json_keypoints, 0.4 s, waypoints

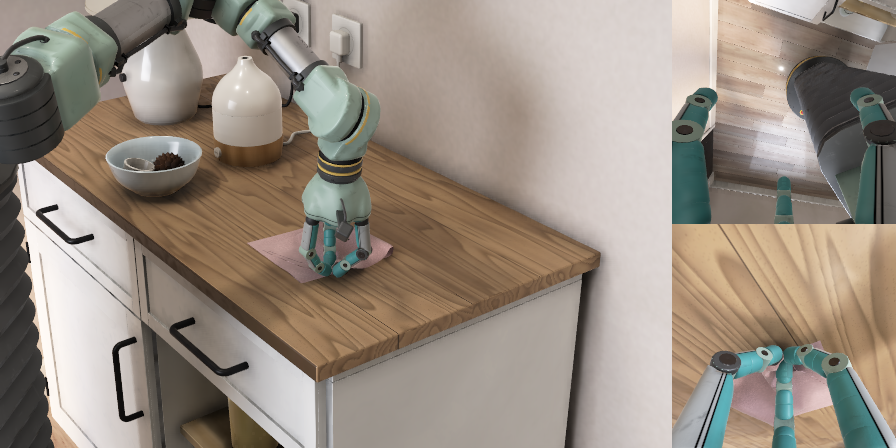R 286 -539 20, 10 9 -99, 25 96 12, 2, tips 0 -11 144, 7 4 144, -7 4 143. L 331 147 298, 0 0 -100, 0 -100 0, 142, tips 0 82 147, 71 -41 147, -71 -41 147. Camera -1073 -762 757, 89 14 -44, 15 -99 0
{"right": {"points": [274.6, -550.4, 138.8, 283.6, -549.6, 18.7, 289.1, -528.8, 21.2], "thumb": [0.0, -11.0, 144.4], "index": [6.5, 4.0, 143.8], "middle": [-6.6, 4.1, 143.4]}, "left": {"points": [331.1, 147.4, 417.7, 330.9, 66.4, 297.6, 330.8, 228.5, 297.7], "thumb": [0.0, 82.0, 146.6], "index": [71.1, -41.0, 146.5], "middle": [-71.1, -41.0, 146.5]}}

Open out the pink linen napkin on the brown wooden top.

{"right": {"points": [289.0, -548.1, 168.5, 293.4, -551.5, 48.2, 298.5, -532.2, 49.5], "thumb": [0.0, -7.9, 143.4], "index": [3.9, 2.4, 142.3], "middle": [-3.7, 2.1, 142.4]}, "left": {"points": [331.1, 148.1, 417.6, 331.0, 67.0, 297.6, 331.0, 229.1, 297.5]}}
